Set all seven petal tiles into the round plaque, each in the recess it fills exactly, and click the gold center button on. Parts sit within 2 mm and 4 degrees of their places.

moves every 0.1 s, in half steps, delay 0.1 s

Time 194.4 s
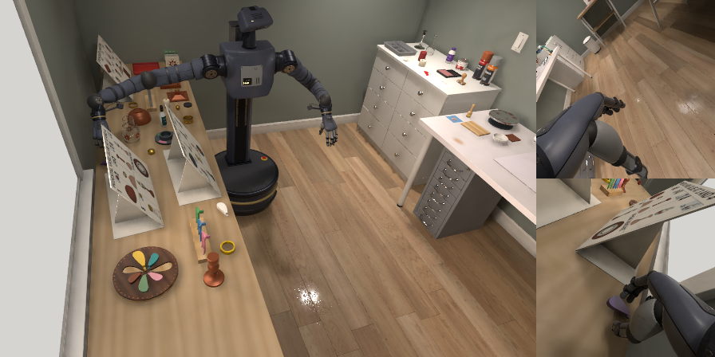C541 R328765596500600499537499407040t515519625i523574625m506574625r490540566l479539559e358717684 L604790684500600500467500595096t515512623i521394624m504394625r487393622l472396602e592756786

R502516479e511490473
R500518480
R502522479
R504524479
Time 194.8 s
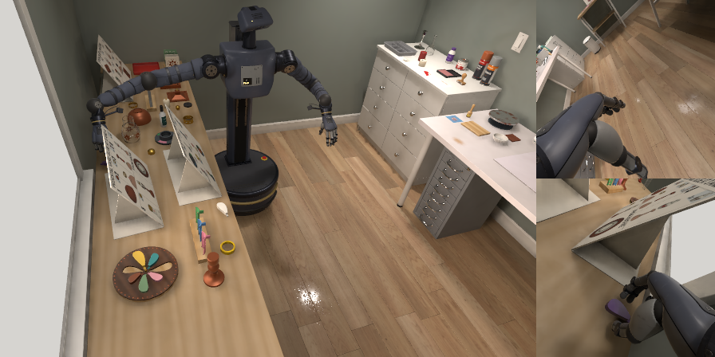C541 R329768591500600500537500407040t515519625i523574625m506574625r490540566l479539559e359715678 L604790684500600500467500594096t515512623i521394624m504394625r487393622l472396602e592756786

R507530482500500502500
R503532487
R502530491
R503526495
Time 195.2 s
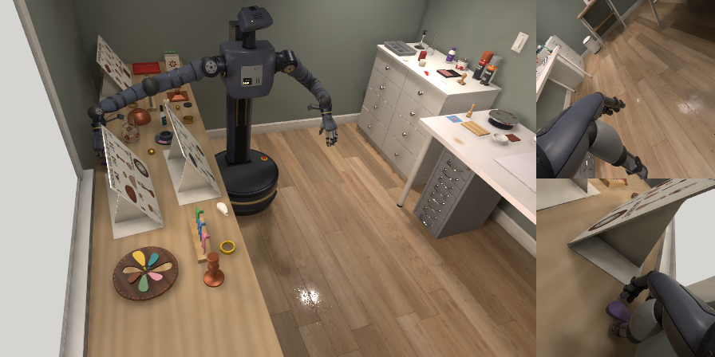C541 R330775588500600500537500407040t515519625i523574625m506574625r490540566l479539559e363720673 L604790684500600500467500595096t515512623i521394624m504394625r487393622l472396602e592756786

R500518500
R500510500
R500504500
hold
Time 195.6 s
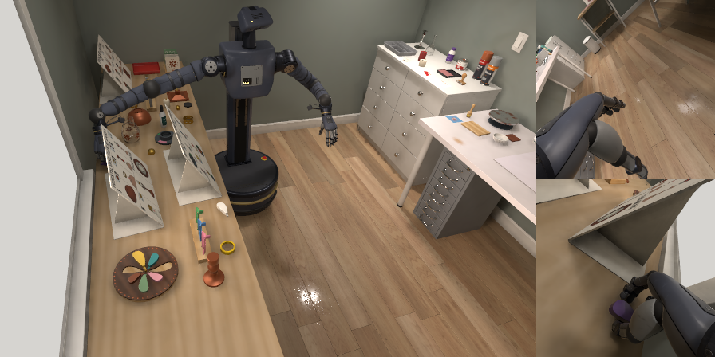C541 R330778588500600500537500407040t515519625i523574625m506574625r490540566l479539559e364722671 L604790684500600500467500594096t515512623i521394624m504394625r487393622l472396602e592756786

hold
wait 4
R498498502
hold
R500500500
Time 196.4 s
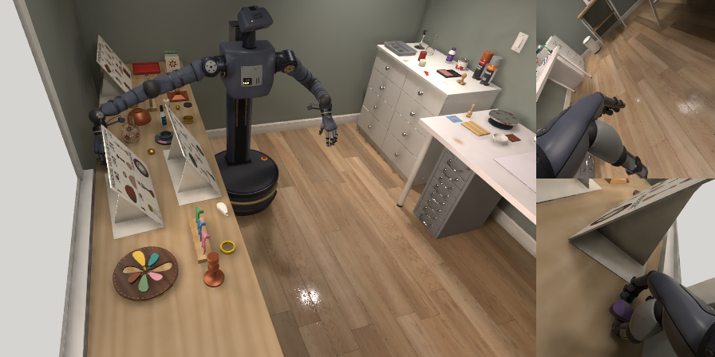C541 R330778588500600500537500407040t515519625i523574625m506574625r490540566l479539559e364722671 L604790684500600500467500594096t515512623i521394624m504394625r487393622l472396602e592756786

hold
hold
R500498500
R500496498
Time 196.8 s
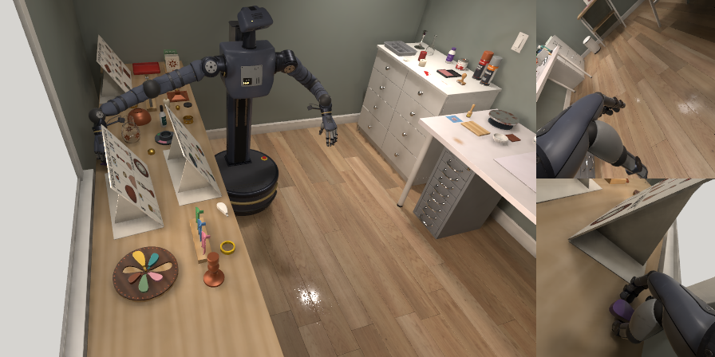C541 R330778588500600500537500407040t515519625i523574625m506574625r490540566l479539559e364722671 L604790684500600500467500594096t515512623i521394624m504394625r487393622l472396602e592756786

hold
hold
hold
Rt500505500i500496500m500496500
Rt500506500i500495500m500495500
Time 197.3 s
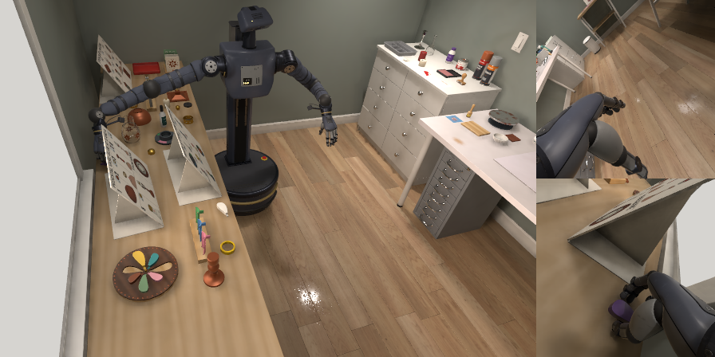C541 R330778587500600500537500407039t515520625i523574625m506574625r490540566l479539559e365722671 L604790684500600500467500594096t515512623i521394624m504394625r487393622l472396602e592756786

Rt500506500i500495500m500495500
Rt500505500i500495500m500495500
Rt500505500i500495500m500495500
Rt500500499i501500500m500495500
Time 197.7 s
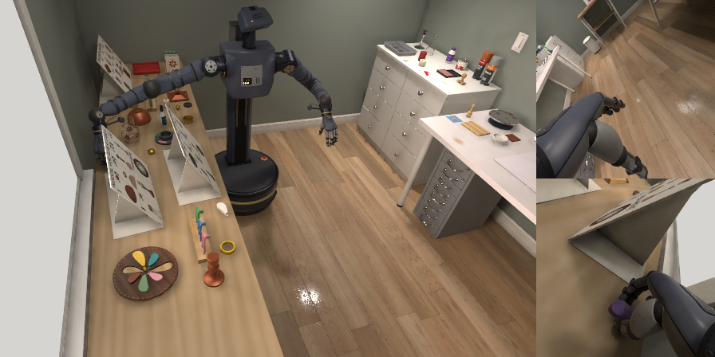C541 R330778587500600500537500407027t515526625i524568626m506567626r490540566l479539559e365722671 L604790684500600500467500594096t515512623i521394624m504394625r487393622l472396602e592756786

Rt500503499i500499499m500499499
Rt500508498i499497499m500498499r500501499l500500499
Rt500510498i499496499r500500497l500500497
Rm500497499l501500497
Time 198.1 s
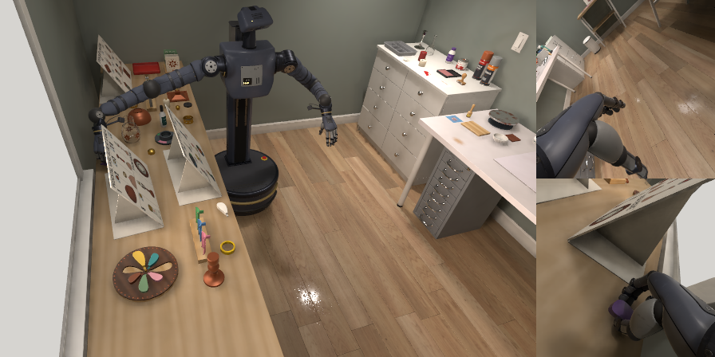C541 R330778587500600500537500407025t515527624i524567625m506566625r490540565l479539559e365722671 L604790684500600500467500594096t515512623i521394624m504394625r487393622l472396602e592756786

Rr500500497
Rm500496498r500500497l501501498
R500496500l500500498
R500490500r500500497l500500498
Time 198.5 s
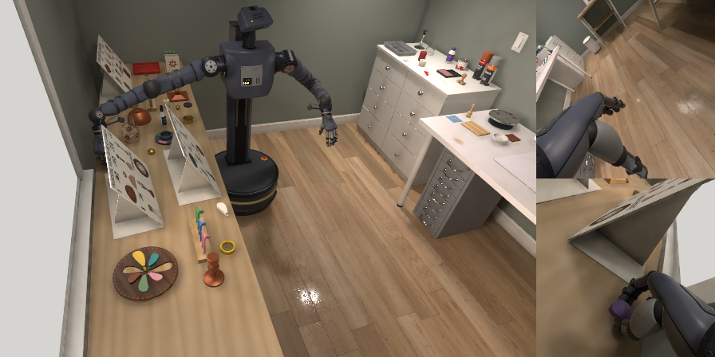C541 R330778587500600500537500407025t515527624i524567625m506566625r491540561l479540555e365722671 L604790684500600500467500594096t515512623i521394624m504394625r487393622l472396602e592756786

R502480500
R500472502r499501498l500501498
R498470513
R500470518
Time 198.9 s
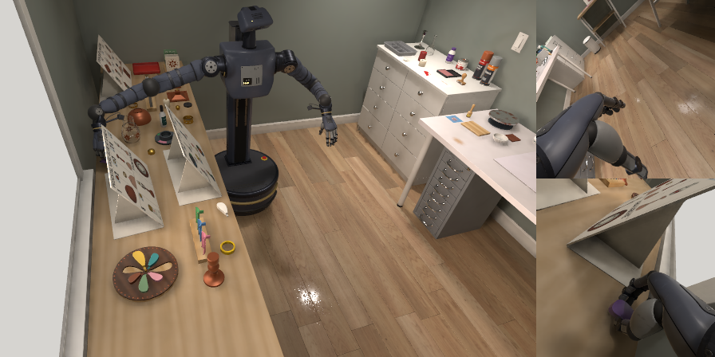C541 R330773588500600500537500407025t515527624i524567625m506566625r490540559l479540553e363721672 L604790684500600500467500594096t515512623i521394624m504394625r487393622l472396602e592756786

R498474521t501508498r500501499l500501499
R500480520
R500484520
R499486523
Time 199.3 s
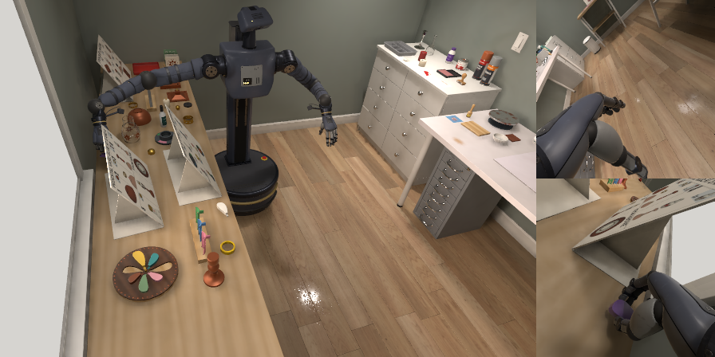C541 R330768592499600500537500407024t515527624i524567625m507566625r490541558l478541552e359714679 L604790684500600500467500595096t515512623i521394624m504394625r487393622l472396602e592756786

R497486525
R496488519
R496492511
hold
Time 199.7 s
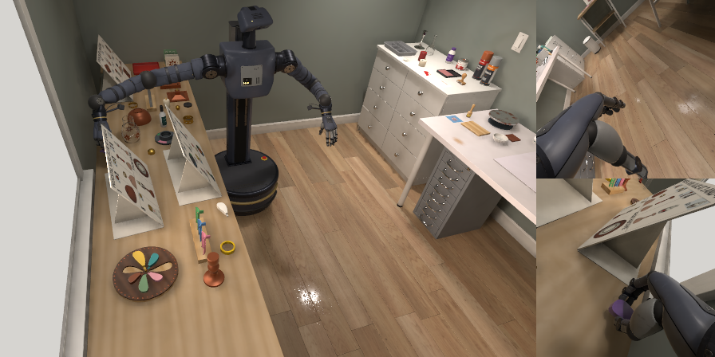C541 R329765596499600500537500407024t515527624i524567625m507566625r490541557l478541552e357717685 L604790685500600500467500594096t515512623i521394624m504394625r487393622l472396602e592756786

hold
hold
R500496500 L500498500
R500488500e500492500 L500490500e500492500
R500480500e500482500 L500480500e500480500
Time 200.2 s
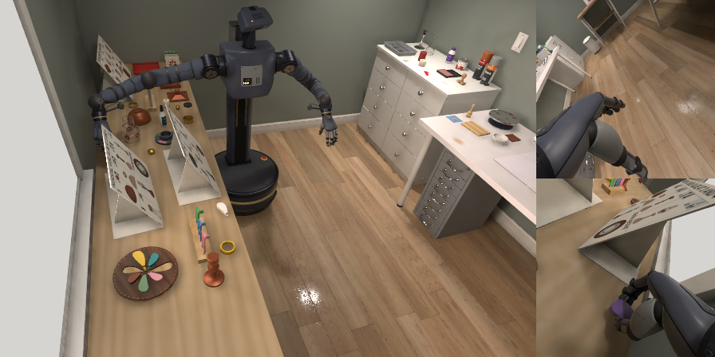C541 R329765597500600500537500407024t515527624i524567625m507566625r490541557l478541552e357717685 L604790684500600500467500594096t515512623i521394624m504394625r487393622l472396602e592756786

R500472500e500470500 L500472502e500470502
R500464502e500464500 L500464502e500464502
R500454500e500460500 L500456500e502460500
R502448500e500458500 L500448500e504456497
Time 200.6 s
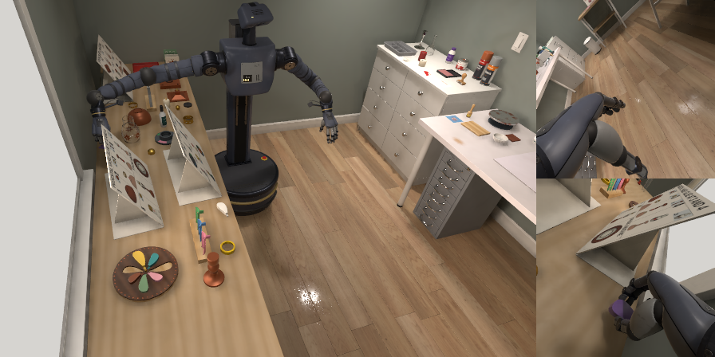C541 R329759597500600500537500407024t515527624i524567625m507566625r490541557l478541552e357711685 L604784685500600500467500594096t515512623i521394624m504394625r487393622l472396602e592750787

R500450500e500456500 L500450500e504456499
R500456502e500458500 L500456500e502458500
R500460502e500460500 L500460500e500460500
R500460500e500460500 L500460500e500460500
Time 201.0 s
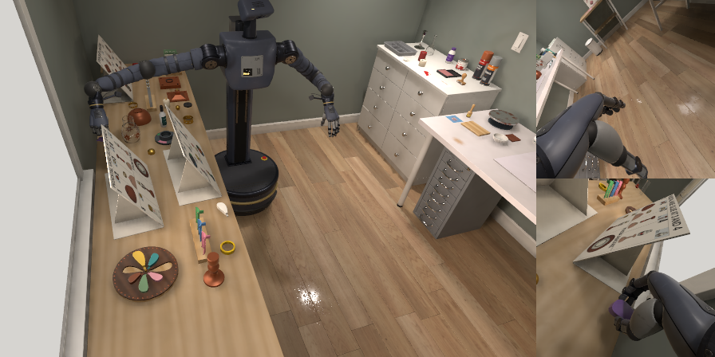C541 R329748597500600500537500407024t515527624i524567625m507566625r490541557l478541552e357702685 L604773685500600500467500594096t515512623i521394624m504394625r487393622l472396602e593740786

R500462500e500460500 L500462500e498462500
R500458500e500460500 L500460500e500460500
R500460500e500460500 L500462500e500460500
R500462500e500460500 L500464500e498462500
